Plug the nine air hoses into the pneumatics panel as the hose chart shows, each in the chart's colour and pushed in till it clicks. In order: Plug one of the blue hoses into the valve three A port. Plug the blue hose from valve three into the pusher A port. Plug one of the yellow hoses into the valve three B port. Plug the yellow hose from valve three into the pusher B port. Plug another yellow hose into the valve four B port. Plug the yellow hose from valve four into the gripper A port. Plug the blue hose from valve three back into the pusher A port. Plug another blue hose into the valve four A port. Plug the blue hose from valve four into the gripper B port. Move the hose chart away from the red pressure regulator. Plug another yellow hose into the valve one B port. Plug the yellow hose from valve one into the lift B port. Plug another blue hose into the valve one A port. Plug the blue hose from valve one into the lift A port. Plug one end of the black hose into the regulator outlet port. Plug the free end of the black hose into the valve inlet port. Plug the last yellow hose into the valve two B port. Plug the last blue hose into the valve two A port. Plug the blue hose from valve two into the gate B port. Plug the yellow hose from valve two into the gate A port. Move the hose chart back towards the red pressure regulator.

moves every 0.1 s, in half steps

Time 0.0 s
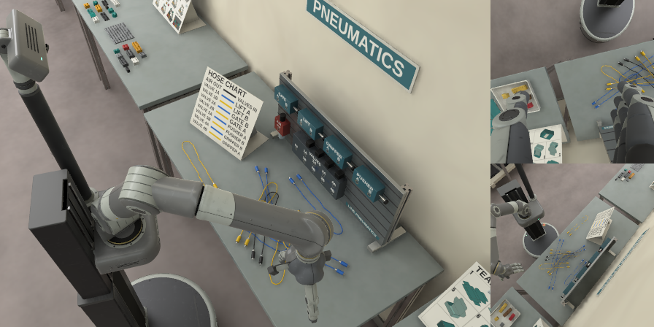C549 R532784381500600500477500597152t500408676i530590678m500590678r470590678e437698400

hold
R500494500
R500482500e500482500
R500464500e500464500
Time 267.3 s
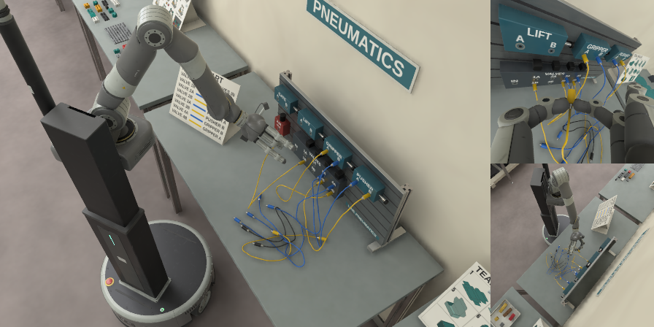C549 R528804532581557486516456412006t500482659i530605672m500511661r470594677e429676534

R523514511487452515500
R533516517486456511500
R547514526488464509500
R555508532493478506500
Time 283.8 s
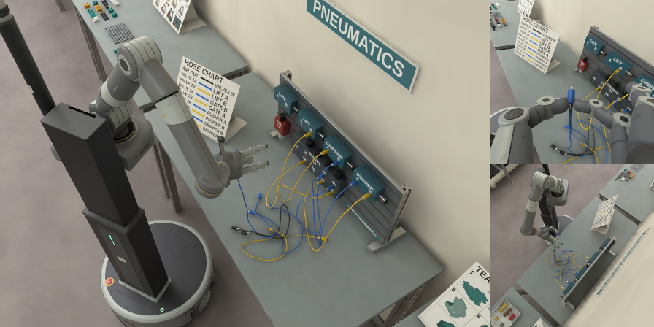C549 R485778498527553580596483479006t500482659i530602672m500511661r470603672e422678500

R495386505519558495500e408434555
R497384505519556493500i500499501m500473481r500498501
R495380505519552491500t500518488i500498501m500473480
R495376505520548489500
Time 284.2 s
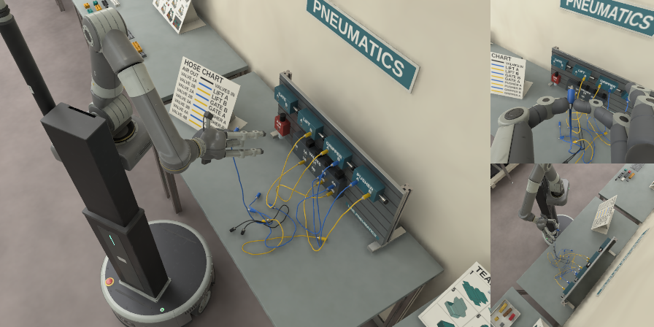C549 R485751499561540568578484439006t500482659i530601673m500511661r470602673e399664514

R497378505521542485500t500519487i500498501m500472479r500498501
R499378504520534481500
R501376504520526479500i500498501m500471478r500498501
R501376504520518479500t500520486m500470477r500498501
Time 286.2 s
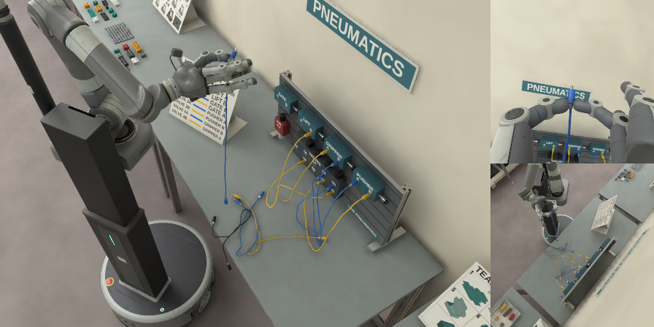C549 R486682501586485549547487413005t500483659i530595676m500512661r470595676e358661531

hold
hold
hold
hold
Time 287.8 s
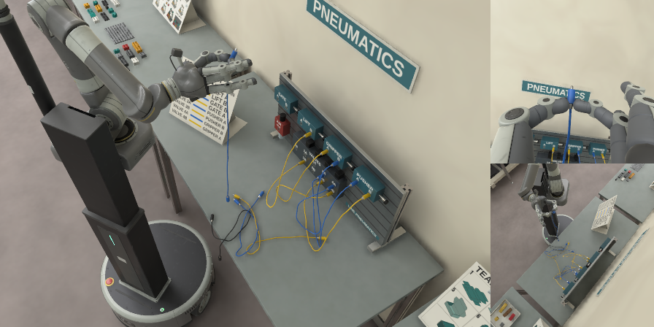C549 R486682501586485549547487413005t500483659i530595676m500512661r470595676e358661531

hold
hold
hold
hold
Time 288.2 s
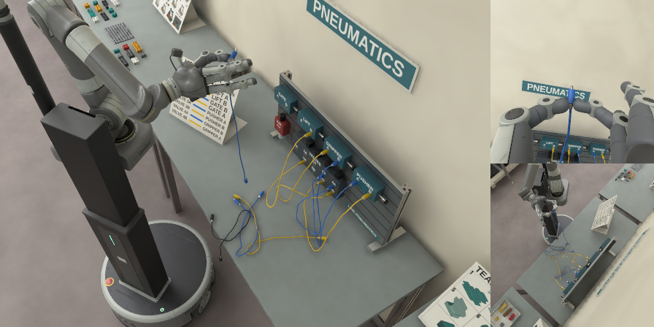C549 R486682501586485549547487413005t500483659i530595676m500512661r470595676e358661531

hold
hold
hold
hold
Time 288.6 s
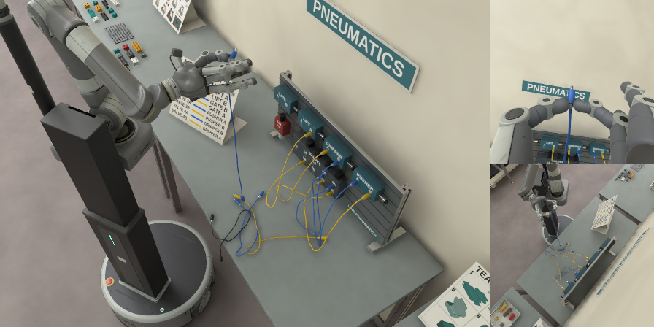C549 R486682501586485549547487413005t500483659i530595676m500512661r470595676e358661531

hold
hold
hold
hold
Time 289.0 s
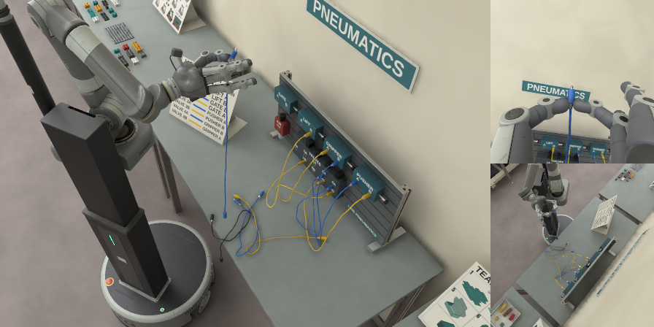C549 R486682501586485549547487413005t500483659i530595676m500512661r470595676e358661531

hold
hold
hold
hold
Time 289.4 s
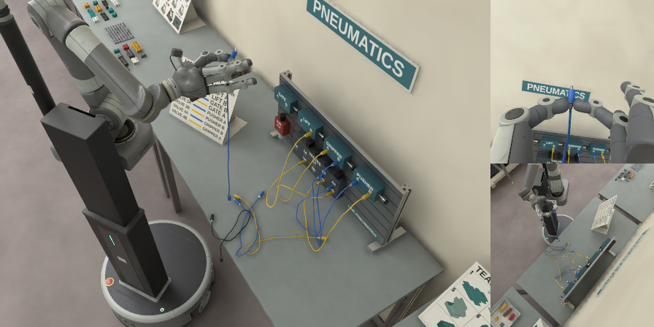C549 R486682501586485549547487413005t500483659i530595676m500512661r470595676e358661531

hold
hold
hold
hold
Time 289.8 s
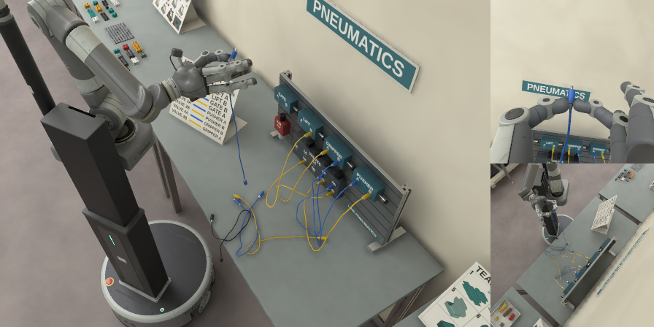C549 R486682501586485549547487413005t500483659i530595676m500512661r470595676e358661531

hold
hold
hold
hold
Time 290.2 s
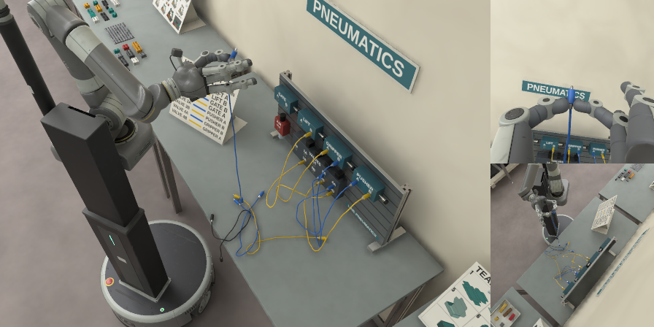C549 R486682501586485549547487413005t500483659i530595676m500512661r470595676e358661531

hold
hold
hold
hold
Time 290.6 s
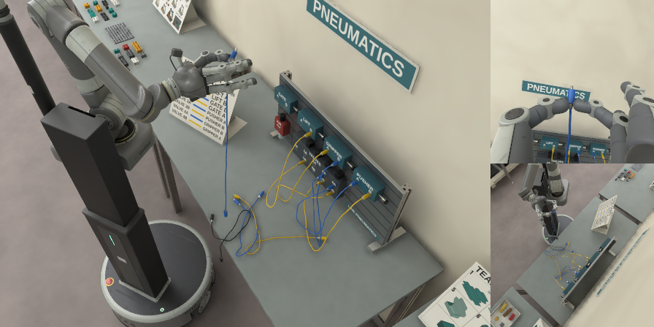C549 R486682501586485549547487413005t500483659i530595676m500512661r470595676e358661531

hold
hold
hold
hold
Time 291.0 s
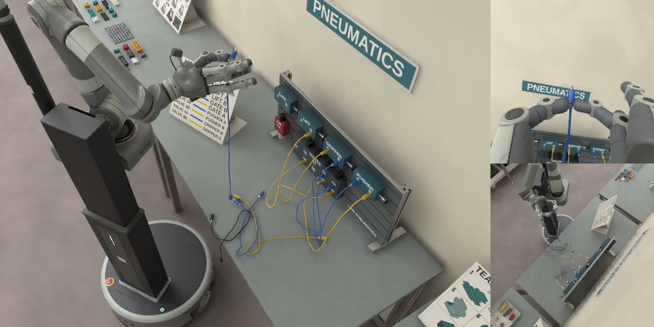C549 R486682501586485549547487413005t500483659i530595676m500512661r470595676e358661531

hold
hold
hold
hold
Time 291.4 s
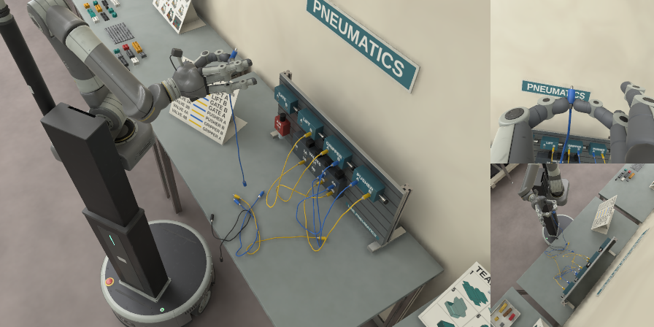C549 R486682501586485549547487413005t500483659i530595676m500512661r470595676e358661531

hold
hold
hold
hold
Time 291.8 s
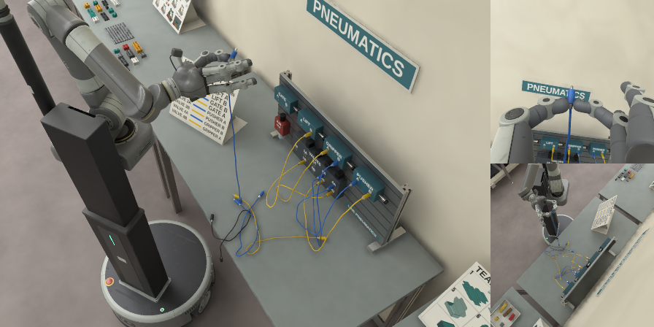C549 R486682501586485549547487413005t500483659i530595676m500512661r470595676e358661531

hold
hold
hold
hold
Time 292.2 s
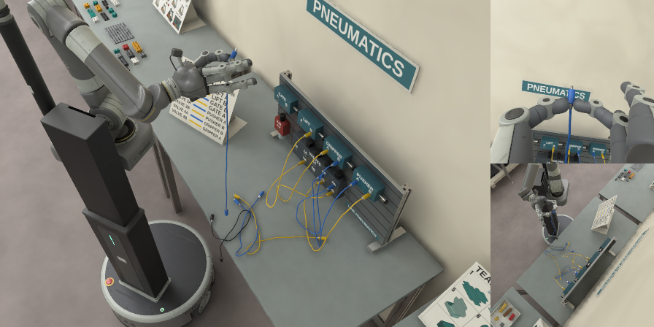C549 R486682501586485549547487413005t500483659i530595676m500512661r470595676e358661531

hold
hold
hold
hold
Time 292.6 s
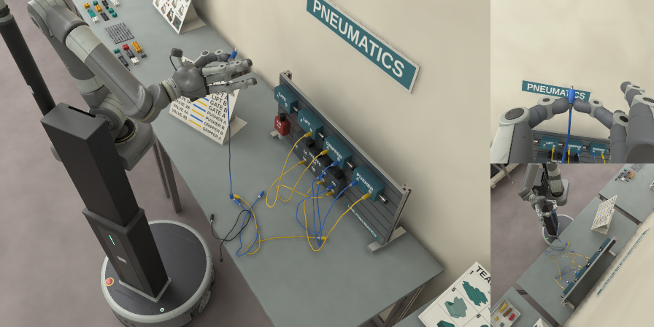C549 R486682501586485549547487413005t500483659i530595676m500512661r470595676e358661531

hold
hold
hold
hold
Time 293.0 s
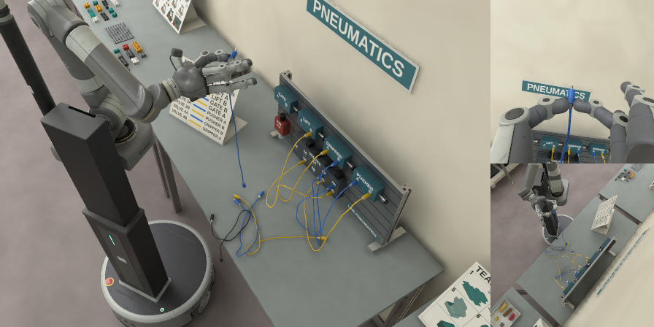C549 R486682501586485549547487413005t500483659i530595676m500512661r470595676e358661531

hold
hold
hold
Rt500522483i500499500m500468475r500499500
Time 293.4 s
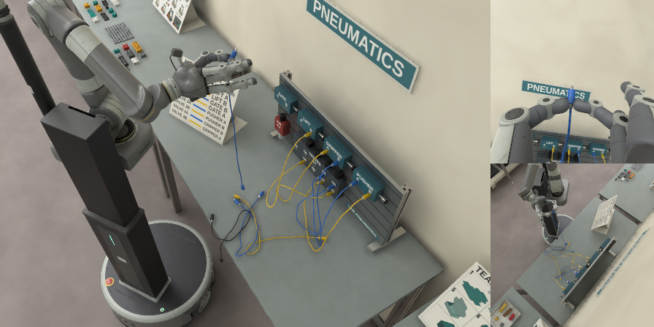C549 R486682501586485549547487413005t500483659i530595676m500512661r470595676e358661531

hold
hold
hold
hold
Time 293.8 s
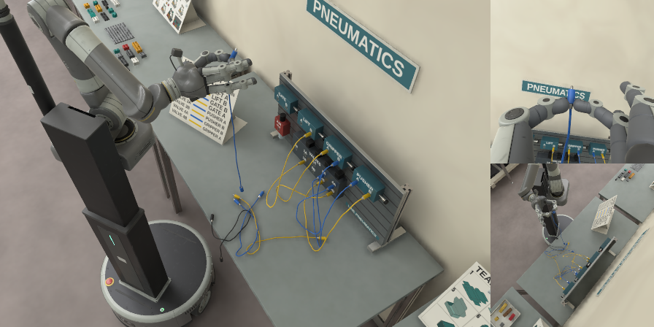C549 R486682501586485549547487413005t500483659i530594676m500512661r470594676e358661531

hold
hold
hold
hold
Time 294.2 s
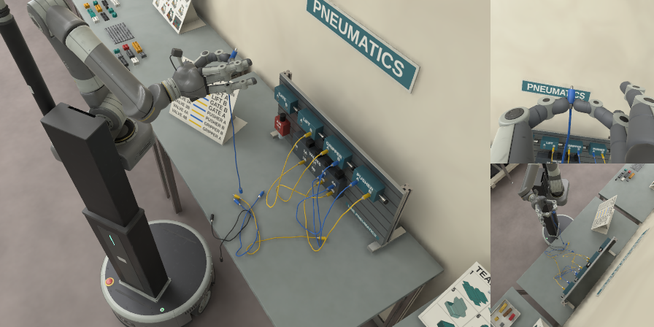C549 R486682501586485549547487413005t500483659i530594676m500512661r470594676e358661531

hold
hold
hold
hold
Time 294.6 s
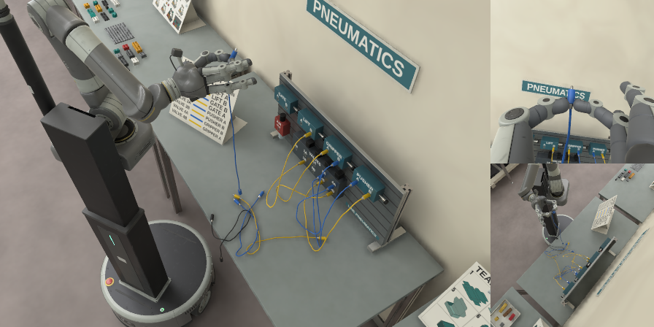C549 R486682501586485549547487413005t500483659i530594676m500512661r470594676e358661531

hold
hold
hold
hold
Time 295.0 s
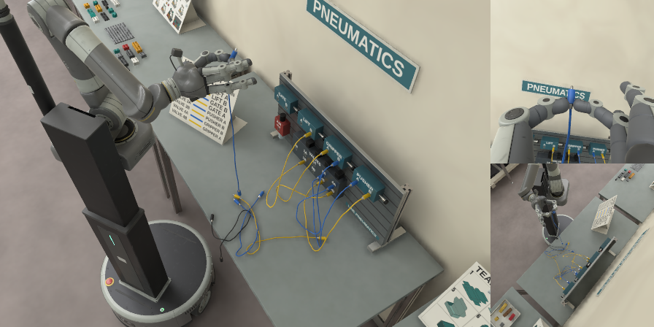C549 R486682501586485549547487413005t500483659i530594676m500512661r470594676e358661531

hold
hold
hold
hold
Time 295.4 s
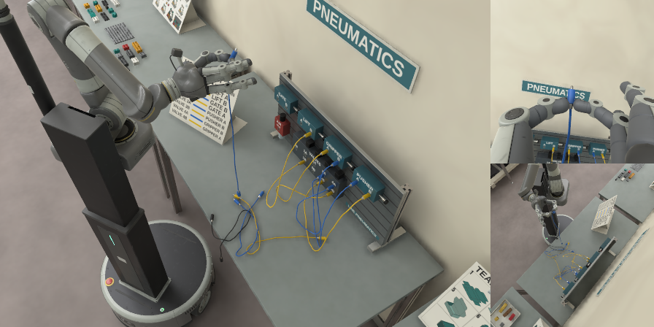C549 R486682501586485549547487413005t500483659i530594676m500512661r470594676e358661531

hold
hold
hold
hold
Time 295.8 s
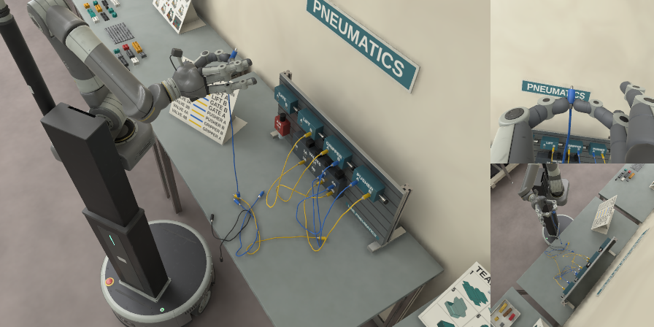C549 R486682501586485549547487413005t500483659i530594676m500512661r470594676e358661531

hold
hold
hold
hold
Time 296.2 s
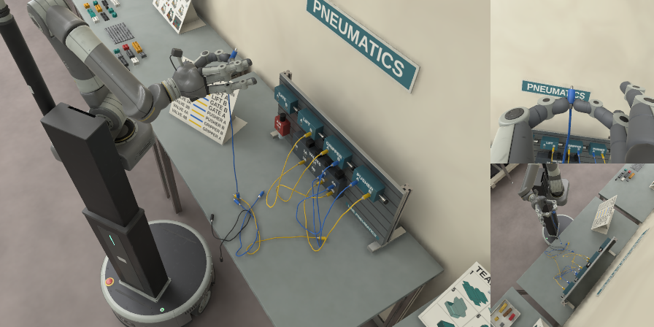C549 R486682501586485549547487413005t500483659i530594676m500512661r470594676e358661531

hold
hold
hold
hold
